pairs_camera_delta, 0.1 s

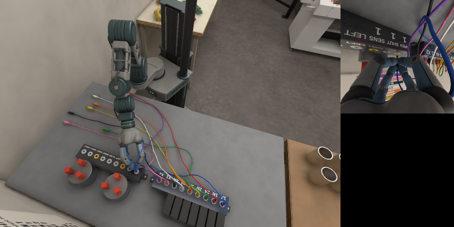R -153 218 716, 16 99 4, 80 -10 -60, 8, tips 0 -12 158, 13 0 158, 0 14 158, -14 0 159. Base. Camera 806, 2 -56 -83

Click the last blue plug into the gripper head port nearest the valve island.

position x=+0 y=+2 z=+3 rotation rx=+0.5 ry=-0.1 rz=+0.0 grip=-8 thumb thumb_x=+0 thumb_y=+0 thumb_z=+0 index index_x=+0 index_y=+0 index_z=+0 middle middle_x=+0 middle_y=-27 middle_z=-16 ring ring_x=+25 ring_y=+0 ring_z=-16 | base forward=+0 left=+0 turn_left=+0.0
